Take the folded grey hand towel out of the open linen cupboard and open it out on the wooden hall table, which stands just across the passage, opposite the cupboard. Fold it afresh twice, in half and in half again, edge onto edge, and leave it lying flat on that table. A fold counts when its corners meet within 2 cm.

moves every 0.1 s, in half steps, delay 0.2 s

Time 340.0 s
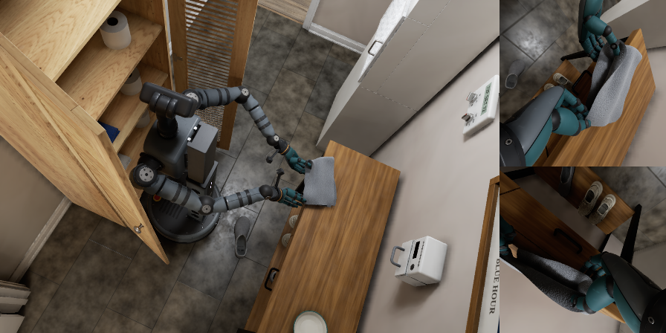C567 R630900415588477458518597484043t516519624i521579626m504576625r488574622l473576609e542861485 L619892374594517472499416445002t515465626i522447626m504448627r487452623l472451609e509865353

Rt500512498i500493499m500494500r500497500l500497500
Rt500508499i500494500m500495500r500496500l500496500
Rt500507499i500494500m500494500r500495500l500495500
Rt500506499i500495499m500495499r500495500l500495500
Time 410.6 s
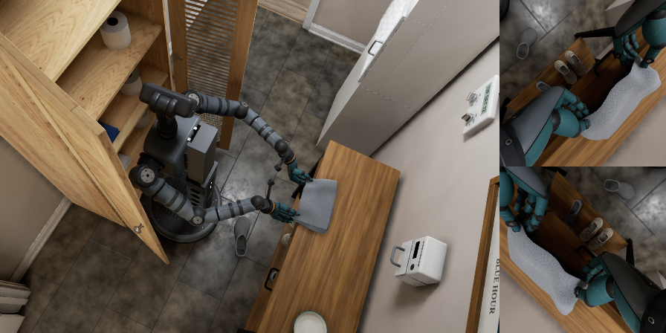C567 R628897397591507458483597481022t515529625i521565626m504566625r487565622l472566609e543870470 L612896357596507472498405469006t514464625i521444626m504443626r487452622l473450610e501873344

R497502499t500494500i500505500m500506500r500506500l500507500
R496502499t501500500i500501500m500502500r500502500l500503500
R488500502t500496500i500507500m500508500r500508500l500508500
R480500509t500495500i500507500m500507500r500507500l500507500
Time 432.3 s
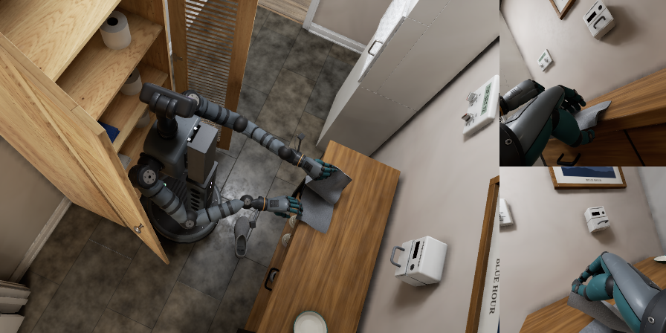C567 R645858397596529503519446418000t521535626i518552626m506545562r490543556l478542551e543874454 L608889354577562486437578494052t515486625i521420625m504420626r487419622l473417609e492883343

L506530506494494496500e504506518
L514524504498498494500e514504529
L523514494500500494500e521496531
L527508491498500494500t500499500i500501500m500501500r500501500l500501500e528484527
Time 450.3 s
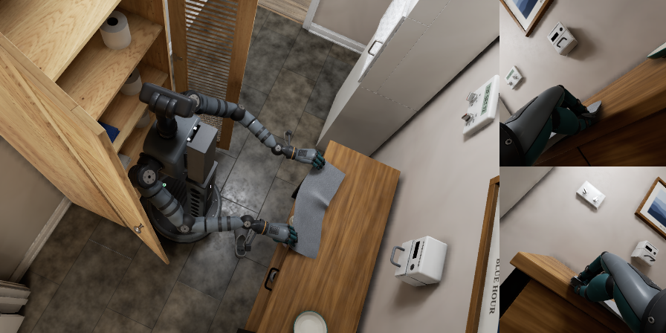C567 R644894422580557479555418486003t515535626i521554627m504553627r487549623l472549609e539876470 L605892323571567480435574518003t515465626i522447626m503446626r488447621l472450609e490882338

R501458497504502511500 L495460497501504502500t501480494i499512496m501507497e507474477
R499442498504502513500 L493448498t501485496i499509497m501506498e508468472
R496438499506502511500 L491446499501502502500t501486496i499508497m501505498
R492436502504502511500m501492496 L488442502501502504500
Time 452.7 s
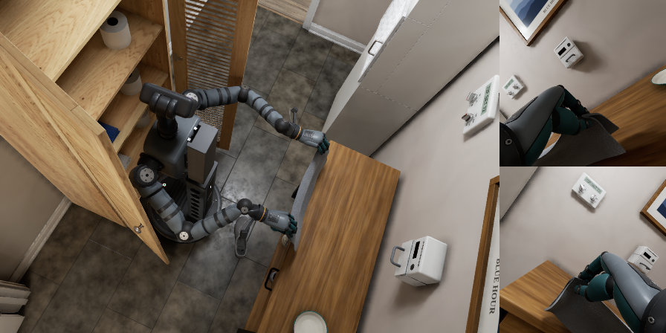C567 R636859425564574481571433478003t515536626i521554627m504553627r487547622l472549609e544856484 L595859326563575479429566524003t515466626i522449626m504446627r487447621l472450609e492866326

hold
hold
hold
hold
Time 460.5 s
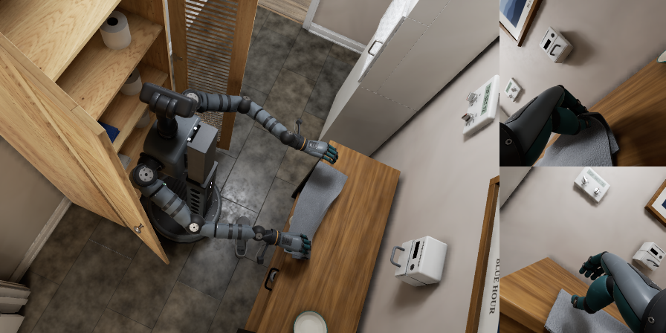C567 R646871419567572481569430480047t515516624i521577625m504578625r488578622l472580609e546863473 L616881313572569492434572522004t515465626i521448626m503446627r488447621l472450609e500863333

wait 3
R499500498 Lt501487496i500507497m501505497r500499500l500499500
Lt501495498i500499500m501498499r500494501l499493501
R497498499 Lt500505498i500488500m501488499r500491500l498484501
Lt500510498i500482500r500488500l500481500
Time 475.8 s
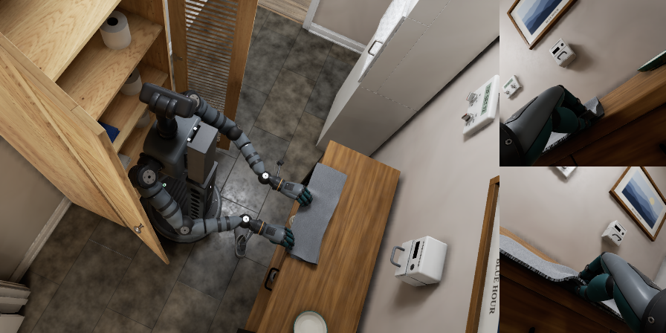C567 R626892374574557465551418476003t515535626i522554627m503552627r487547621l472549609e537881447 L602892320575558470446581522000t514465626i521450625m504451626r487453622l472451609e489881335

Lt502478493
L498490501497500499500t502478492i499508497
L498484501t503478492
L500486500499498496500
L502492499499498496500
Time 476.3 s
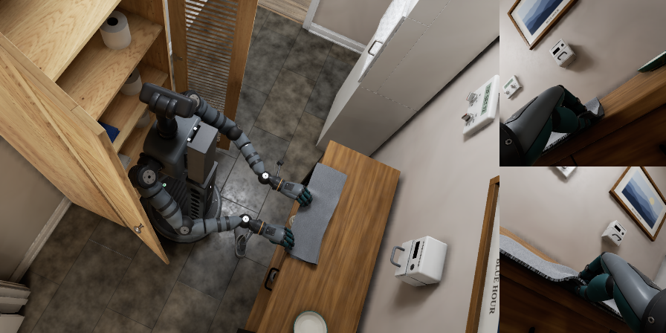C567 R626892374574557465551418476003t515535626i522554627m503552627r487547621l472549609e537881447 L602891319576557469447582521000t514463626i521450625m504450627r487453622l472451609e489880335

L507498496499500496500
L515500493498500494500
L521502493
L523500493
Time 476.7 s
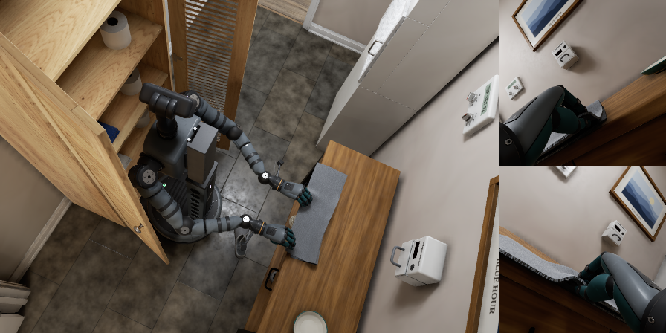C567 R626892374574557465551418476003t515535626i522554627m503552627r487548622l472549609e537881447 L604890319578555469449584520000t514464626i521451625m504450627r487453622l472451609e490880337

L522498491500498500500
L520502489
L519502487498498501500
L518500490
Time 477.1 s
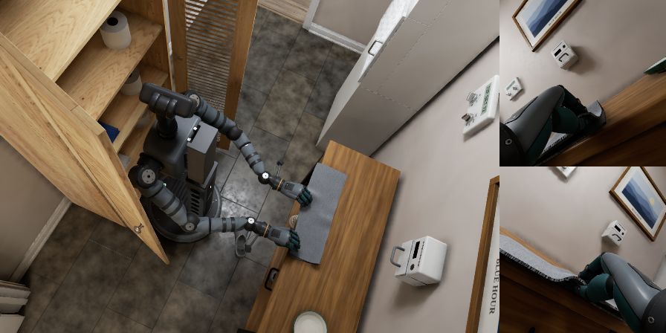C567 R626892374574557465551418476003t515535626i522554627m503552627r487548622l472549609e537881447 L610890316578554470449584520000t514464626i521451625m504450627r487453622l472451609e496877340

L508498493
hold
hold
hold
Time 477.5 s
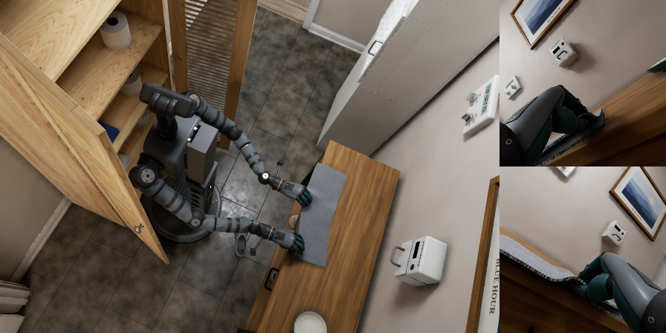C567 R626892374574556464551417476003t515535626i522554627m503552627r487549622l472549609e537881447 L613891315578554470449584519000t514464626i521451625m504450626r487453622l472451609e500873342

R503496501499500498500 L492496496502500499500
R508492499 L492498494
R510494499 L493500492
R510496499m501492496 L493500492m500507497
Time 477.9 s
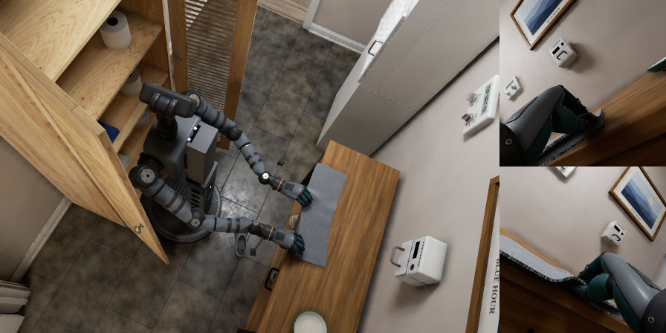C567 R626891374575556464550417476003t515535626i521554627m503552627r487549622l472549609e537880446 L613891314579554471449584519000t514464626i521451625m504450626r487453622l472451609e499873342

R507498502t501516495i499493497m501495497r500501500l500502500 L494498494t502483494i500503498m500504497r500498500l500498500
R503498503t500510497i499496498m501498498r500503500l500505500 Lt501489496i500500499m500501498r500496500l500496500
R502496506t500500499i500505499m500507499r500510500l500511500 L494496496t501500498i500492500m500492499r500490500l500491500
R502494506t500504499i500500499m500501498r501504499l500505500 L494494496t501496498i500497500m500497499r500495500l500495500
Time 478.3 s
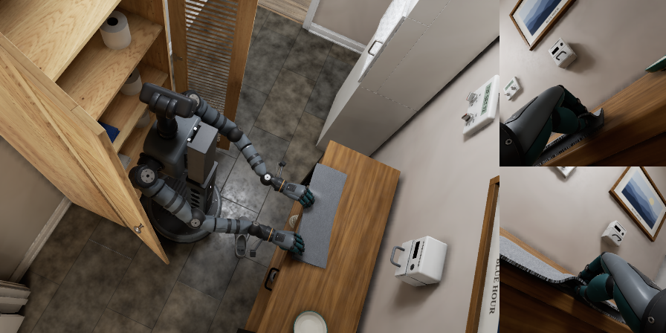C567 R628891373575556464550417476004t515535626i521554626m504553627r487550622l472551609e538879444 L613891314579554471449584519000t514464626i521449625m504450626r487451622l472449609e499873341

R501492504t500499499i500505499m500506498r501509499l500505500 L495492497t502501499i500492501m500492500r500492500l500492500
R499492503t501501499i500502499m500501498r500503499l500503500 L494490502m500495500r500497500l500496500
R493492504t501495498i500508498m501508498r500507500l500507500 L490490503t501508499i500490500m500489499r500492500l500492500
R489494504t501498499i500502500m500502500r500501500l500504500 L487492506t500503500i500498500m500498500r500497500l500497500
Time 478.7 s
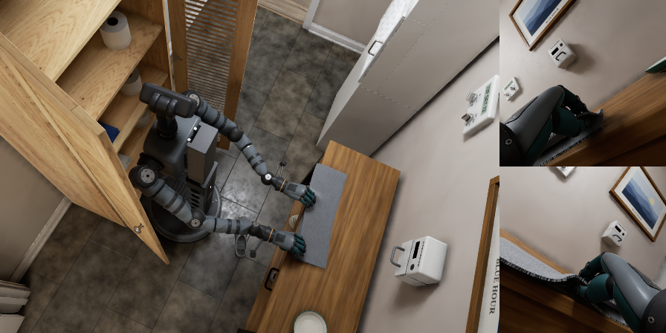C567 R629890373575556464550417476008t515536625i521558625m504559625r488559621l472558609e538879444 L613890313579554471449584519007t515463624i521442626m504442625r487442622l472441609e499873341

R481496506t500492500i500506501m500506501r500506500l500508500 L480494511t500507500i500495500m500495500r500493500l500493500
R474498511e500506521 L475496512i500498500
R470500512501500502500t500491500i500507500m500507500r500509500l500509500 L469494514501502502500t500506500i500495500m500495500r500494500l500494500
R469500514501500504500t500498500i500502500m500502500r500503500l500502500 L466492517501504504500t500502500i500498500m500498500r500498500l500498500e476510478
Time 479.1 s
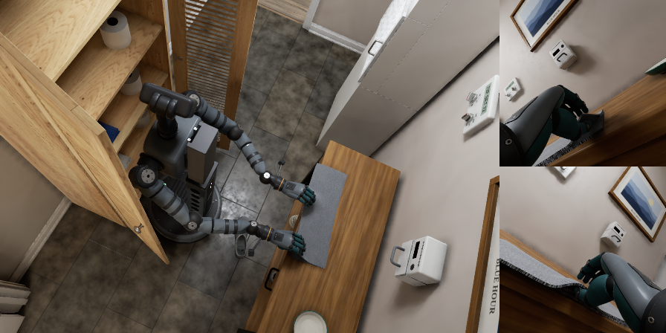C567 R625889374575556464550417476020t515529624i521564625m504564625r488564621l472566609e538880448 L610889314579554471449584519019t515470624i521436626m504436625r487436622l472434609e495876338

R469494523502498508500t500494500i500506500m500506500r500506500l500506500 L466488519502504508500t500503500i500497500m500497500r500497500l500497500
R477488533506496511500t500498500i500503500m500503500r500502500l500502500 L468482519504502511500t500502500i500498500l500497500
R496474552506494513500t500493500i500507500m500507500r500507500l501507500 L476464516507500515500t500503500i500497500m500497500r500496500l500496500
R510462564507492515500i500505500m500505500 L485454513508500518500t500503500
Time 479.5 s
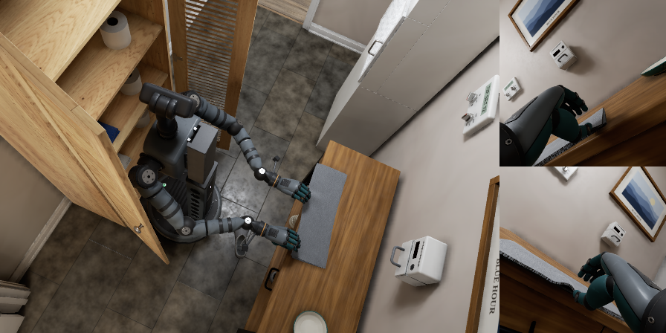C567 R619888380572561467555421475031t515524624i521570625m504570625r487571621l472572609e538881456 L603887318575559470445581522026t515474624i521433625m504432625r487432622l472430609e489877332

R510470543 L492468509504500513500
R502490514501498504500 Li500499500
hold
hold
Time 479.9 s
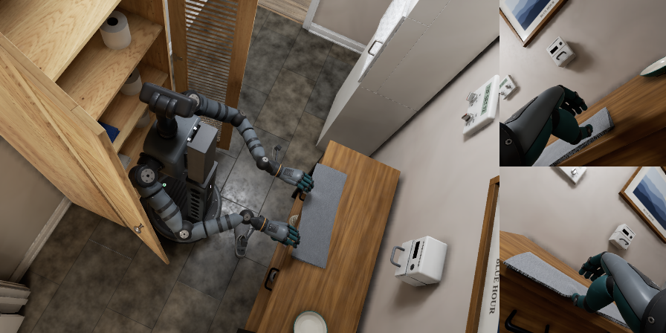C567 R621883389569567471561425474041t515519624i521575625m504575625r487576621l473577609e541876463 L601881320569567472438574525031t515476624i521430626m504430625r487429622l472428609e490872328

R514504529499498498500t500498500i500502500m500502500r500502500l500502500
R529510562499496496500t500497500i500503500m500503500r500503500l500503500
R533520582498496494500
R530530585498496492500t500497500i500502500m500502500r500502500l500503500
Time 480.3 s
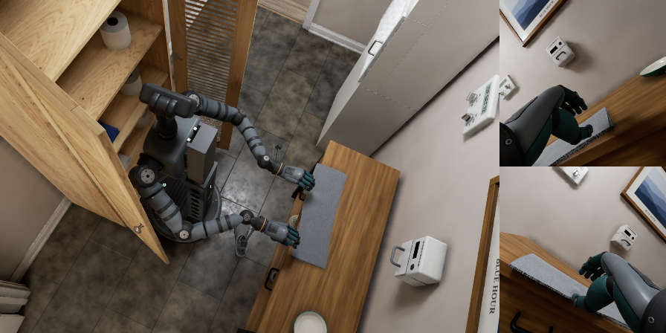C567 R625885395570566472561425476044t515518624i521576625m504577625r487577621l473579610e540876467 L601881320569567472438575525031t515476624i521430626m504430625r487429622l472428609e490872328

R525538578498494492500
R521538565498496494500i500502500m500501500r500501500e489504525
R519534546499498496500i500501500e499494515
R517526528498498494500e503496501
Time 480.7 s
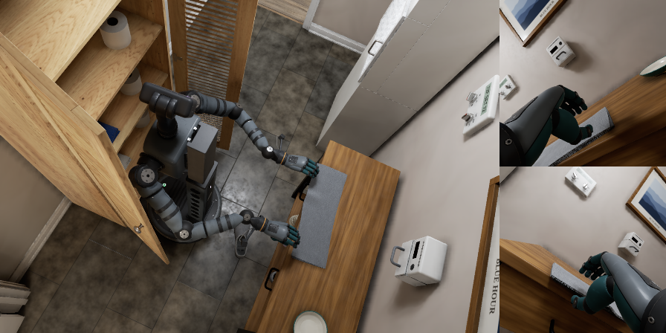C567 R632893413574562474558421479049t515515624i521579625m504579625r487579621l473581610e536879475 L601881320569567472438575525031t515476624i521430626m504430625r487429622l472428609e490872328

R521518508
R527508491499500496500
R527506487
R523508488t500502500i500498500m500498500r500498500l500499500
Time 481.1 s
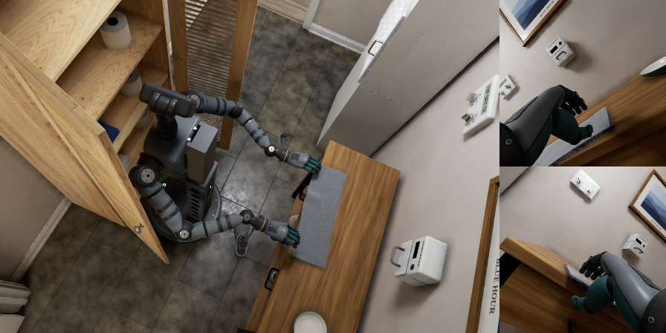C567 R637897414576559473556419480049t515515624i521579625m504579625r487579621l473581610e537879473 L601881320569567472438575525031t515476624i521430626m504430625r487429622l472428609e490872328

R514514491t500505500m500499500l500498500
R505516496t500502500m500498500l500499500
R496508501t500501500r500494500l500495500
R489500504t500505500i500496500m500498500l500494500
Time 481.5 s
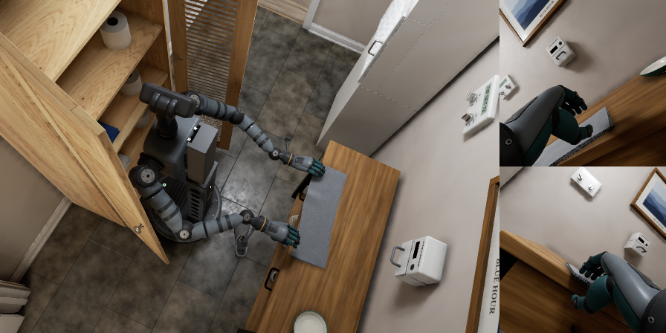C567 R641900413576559473555419480045t515518624i521578625m504578625r487577621l473580610e538879467 L601881320569567472438575525031t515476624i521430626m504430625r487429622l472428609e490872328

R485496505t500504500i500495500m500495500r500496500l500497500
R485496505i500495500m500495500r500495500l500497500
R489496504t500503500i500494500m500495500l500496500
R495494504i500494500m500494500r500495500l500497500
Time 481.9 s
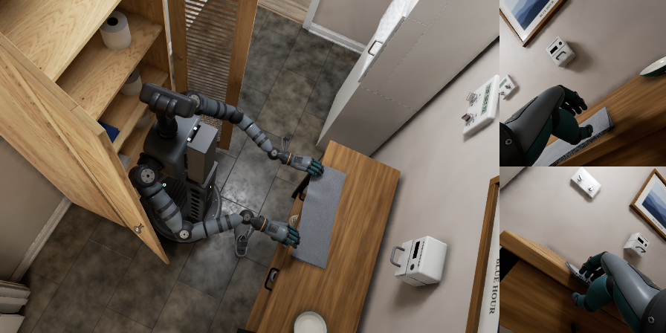C567 R638899413576559473555419480039t515521624i521575626m504575626r487572622l473575610e537880469 L601881320569567472438575525031t515476624i521430626m504430625r487429622l472428609e490872328

R498494501t500503501i500494500m500494500r500495500l500496500
R502492499t500503500i500493499m500494499r500495500l500496500
R502492499t500504500i500493499m500493499r500495500l500495500
R502494499t500505500i500493500m500494500r500495500l500495500
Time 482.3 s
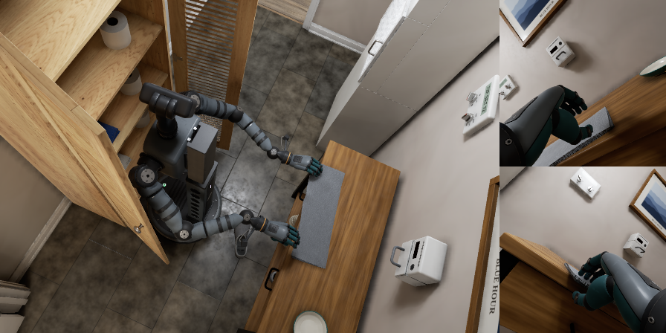C567 R639898414576559473555419480031t515524625i521570626m504570626r487568622l473570610e538879470 L601881320569567472438575525031t515476624i521430626m504430625r487429622l472428609e490872328

R500492500m500495500r500495500l500494500
R499492498t500506500i500495500m500494500r500495500l500494500
R502492499i500493500m500493500r500494500l500494500
R502492499t500505500i500493500r500494500l500494500
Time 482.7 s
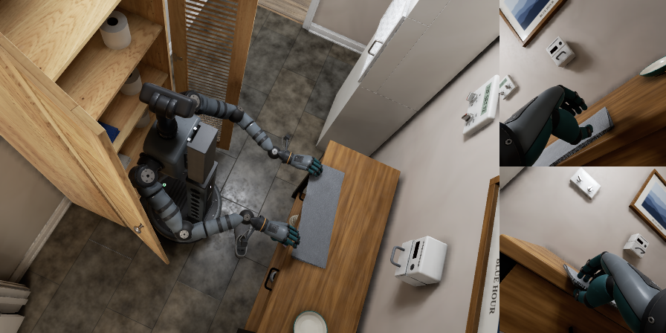C567 R639897413576559473555419480020t515529625i521564626m504565626r487562622l472563610e538878470 L601881320569567472438575525031t515476624i521430626m504430625r487429622l472428609e490872328

R501490497t500505500i500493499m500493499r500494500l500494500
R500492500t500505500i500492499m500493499r500494500l500494500
R500494500t500505500i499492499m500493499r500494500l500494500
Rt500506499m500494499r500494499l500494500
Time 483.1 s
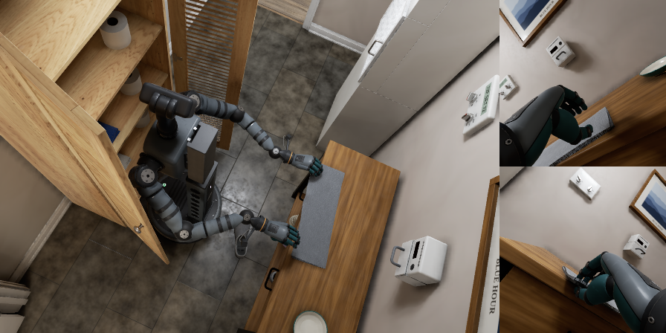C567 R640895413576559473555419480008t515534625i522558626m503557626r487555622l472556610e539878469 L601881320569567472438575525031t515476624i521430626m504430625r487429622l472428609e490872328

R496496499t500507499i499492498m501493499r500493499l500494499
Rt500503499i500496499m501493499
Rm501493499
Rt500508498i500494498m500496498
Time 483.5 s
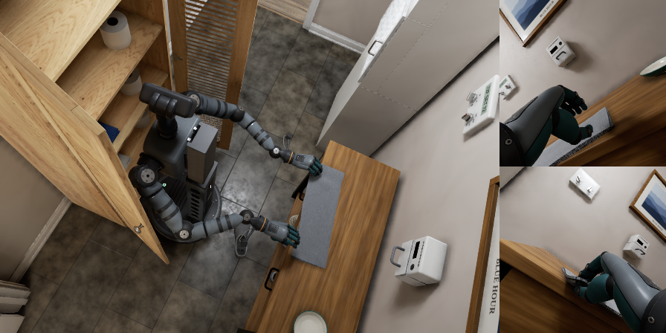C567 R640894413576559473555419480005t515534625i521556627m504554627r487549622l472549609e539877469 L601881320569567472438575525031t515476624i521430626m504430625r487429622l472428609e490872328

R498500501t501514496i499492497m500496497
Rt501520494i499489496m500495496
Rt502520494
hold
Rm501493497r501497499
R498496501 Lt500499500i500501500r500501500l500501500
R498484501501500502500i499488496 Lt500495499i500504499m500501499
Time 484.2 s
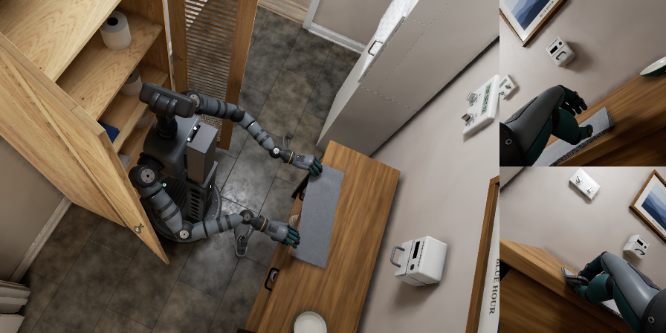C567 R640894413576559473555419480003t515536625i522555627m503554626r487549622l472549609e539877469 L601881320569567472438575525031t515476624i521430626m504430625r487429622l472428609e490872328

R500476500501500504500 Lt500498500i500502500m500502500r500503500l500502500
R506478498501500504500 Lt500497500i500502500m500501500r500502500
R515486495502498506500 Lt500502501i500499501m500499501
R528492489502498506500 Lt500501500i500501500m500499500r500501500l500502500
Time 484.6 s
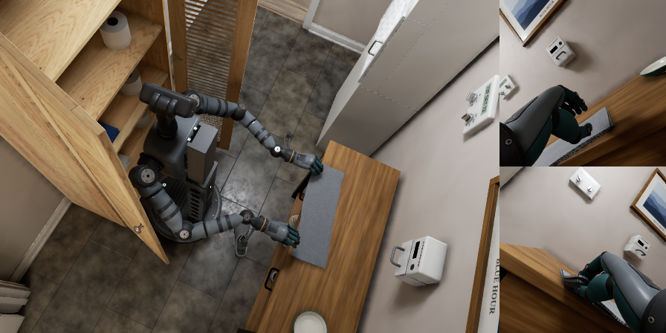C567 R642891413574561474558421480003t516536625i522555627m504553627r487547622l472549609e541874470 L601881320569567472438575525026t515473624i521433625m504432625r487432622l472429609e490872328

R537494486502498508500 Lt500496499i500503499m500502500r500502500l500503500
R541496483502498508500 Lt500497500i500502500m500504500
R537492486504498505500i498488496 L498498501t500497500i500502500m500501500r500503500l500502500
R524492490508498499500 L498496501t500502501i500499500m500501500r500501500
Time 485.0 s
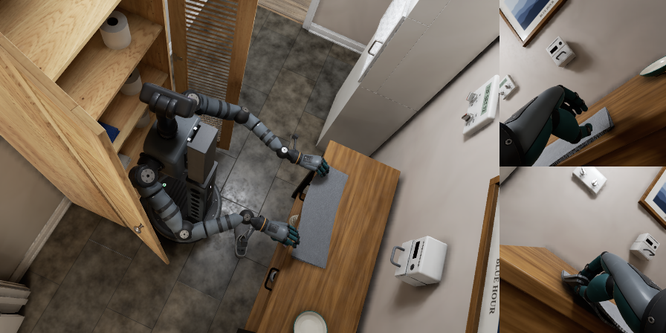C567 R649890410572565476562424480003t516536625i522555627m504553626r487547622l472549609e545869461 L601881320569567472438575525023t515472624i521435625m504433625r487433622l472432609e490872328

R512486498513500494500 L501492502500498500500t500501500i500501500r500502500l500502500
R503470503518502484500t501520493i498488495m500493497 L506488504t500497499i500503499m500502499
R499454509524502476500 L509484503499496503500t500497500i500503500m500503500r500503500l500503500
R496446514527504472500 L512482505497494503500t500498500i500501500m500501500l500502500
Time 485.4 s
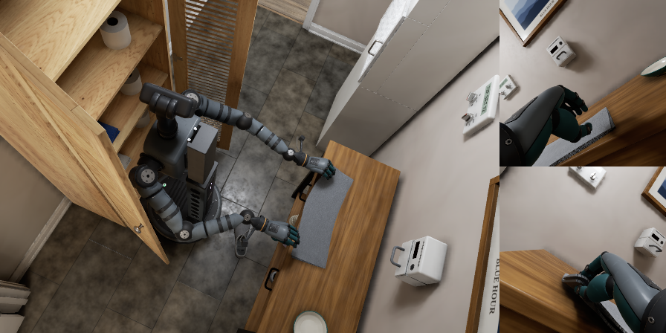C567 R654887409575564482558424472003t515535626i521554627m504553626r487547622l472549609e546867455 L602879320569567473438575524022t515472624i521435625m504434625r487435622l472434609e490872328

R496442514527504474500 L512480505495492504500t500502501i500499501m500499501r500501500
R496444514528502476500 L515478508495490504500t500498500i500502500m500503500r500501500l500501500
R497448511529502478500 L514478504495488504500t500497500i500502500m500501500r500502500l500502500
R497452511529502478500 L513480506496488506500t500499500i500501500r500501500l500501500
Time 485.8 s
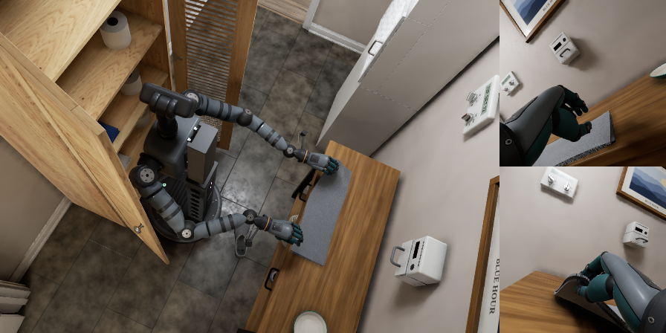C567 R655874413587549493541422453003t514536625i520555627m503553627r487547622l472549609e547865460 L606875322569568475434573517018t515470624i521437625m504436625r487437622l472436609e493867328

R495452512531500479500 L511480503494488506500t500496500i500503500m500504500r500503500l500502500e511480501
R494452513531500479500 L511480503493488504500t500497500i500502500m500501500e511492507
R494454513531500479500 L509484503495488504500t499500500i500501500r500501500e509498510
R494456513531500479500e501494508 L506488504497490503500t500498500i500503500m500504500r500502500l500502500e506498506
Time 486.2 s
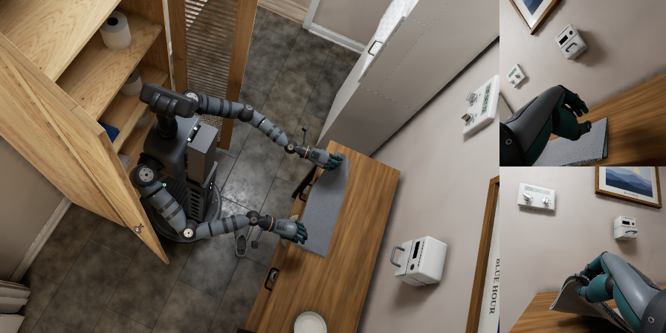C567 R655863416594535503528430435003t513536625i520555627m503553627r487547622l472549609e548862464 L609871322568570478430571508012t515466624i521440625m504439625r487440622l472438609e495863327

R494456515531500479500e499500509 L501494502497492503500t500497499i500502499m500502500r500502500l500503500e506498504
R494458515533498485500e499500509 L497496499496494501500t500500501i500501500m500501500r500501500l500501500
R494456515534496487500e501494510 L497498499498496501500t500497500i500503500m500504500r500503500l500503500
R492458513534494487500e501494508 Lt500498499i500501500m500501500r500502500
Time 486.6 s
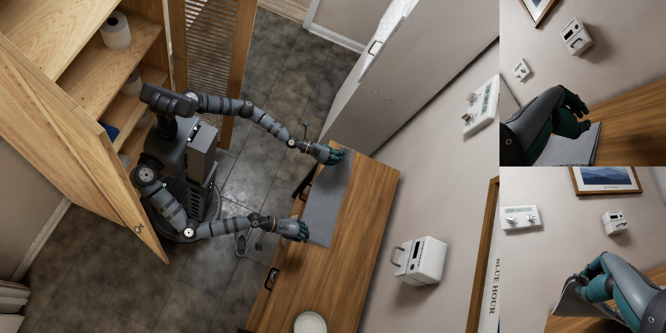C567 R655855419597522510521442421003t513536625i520555626m503553627r487548622l472549609e547861467 L610870323568571480428569502008t515464624i521442625m504441625r487442622l472440609e495863328

R490458514534494489500e501496508 Lt500499500i500501500r500503500l500503500
R490460516536494488500e499496511 Lt500496500i500505500m500504500r500505500l500505500
R492466515532496489500e502496506 Lt500498500i500504500r500505500
R494480508519498494500 Lt500496500i500505500m500505500
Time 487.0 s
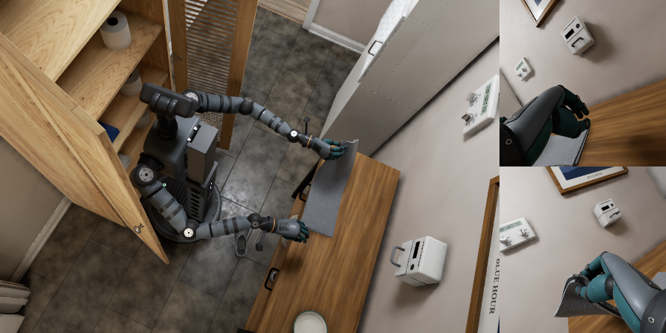C567 R654845423598508519520465409003t512535625i520554626m503553627r487548622l472549609e547860471 L610870323568571480428569501003t515462624i521445626m504444625r487446622l472444609e495863327

Lt500496500i500504500m500505500l501502500
hold
Lt500498499m500501499
Lt500493498i499505498m500502499
